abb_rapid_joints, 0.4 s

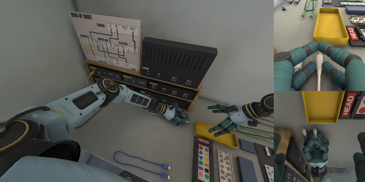R joints 72 52 -83 84 108 -70 -161, 516 -194 922, -4 50 -87, -100 -8 0, 112, tips 19 -66 131, 19 66 131, -19 66 131, -19 -66 131. L joints 68 12 -123 54 -147 -38 -48, 521 -87 830, 13 -94 -31, -99 -14 0, 0, tips 19 4 131, 19 -8 131, -19 -12 131, -19 12 131. Torso joints 733. Base. Head 26 49. Camera 125 32 1430, 59 29 -75, 43 -90 0
T_ROB_R: MoveAbsJ [71.5,52.2,-82.6,83.5,108.1,-69.5,-160.6], vmax, fine, tool0;
T_ROB_R: g_MoveTo 111.7;
T_ROB_R: Set_thumb [18.6,-65.9,131.2];
T_ROB_R: Set_index [18.6,65.7,131.2];
T_ROB_R: Set_middle [-18.6,65.7,131.2];
T_ROB_R: Set_ring [-18.6,-65.7,131.2];
T_ROB_L: MoveAbsJ [68.3,11.7,-123.5,54.2,-147.1,-37.9,-47.9], vmax, fine, tool0;
T_ROB_L: g_MoveTo 0.0;
T_ROB_L: Set_thumb [18.5,4.4,130.8];
T_ROB_L: Set_index [18.6,-7.6,130.7];
T_ROB_L: Set_middle [-18.6,-11.7,131.4];
T_ROB_L: Set_ring [-18.6,11.6,131.4];
Set_torso [732.8];
Set_base [0.0,0.0,0.0];
Set_head [25.7,48.7];

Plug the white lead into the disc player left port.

T_ROB_R: MoveAbsJ [71.6,52.2,-82.6,83.6,108.1,-69.5,-160.5], vmax, fine, tool0;
T_ROB_L: MoveAbsJ [72.9,25.0,-120.4,74.0,-145.0,-29.3,-53.4], vmax, fine, tool0;
T_ROB_L: g_MoveTo 0.5;
T_ROB_L: Set_thumb [18.5,-0.5,128.7];
T_ROB_L: Set_index [18.6,-0.9,127.6];
T_ROB_L: Set_middle [-18.6,-2.0,127.9];
T_ROB_L: Set_ring [-18.6,1.9,127.6];
